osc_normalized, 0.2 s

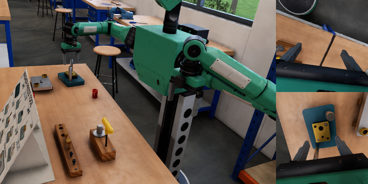R 359 -515 1009, 0 0 -100, 100 1 0, 71. L 333 417 1172, 0 0 -100, 0 100 0, 110. Base. Camera 970 955 1592, -56 -70 -43, -81 58 11

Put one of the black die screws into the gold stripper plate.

[0.000, 0.003, 0.121, 0.000, 0.000, 0.000, -0.29, 0.000, 0.000, 0.000, 0.000, 0.000, 0.000, -1.00, 0.000, 0.000, 0.000]
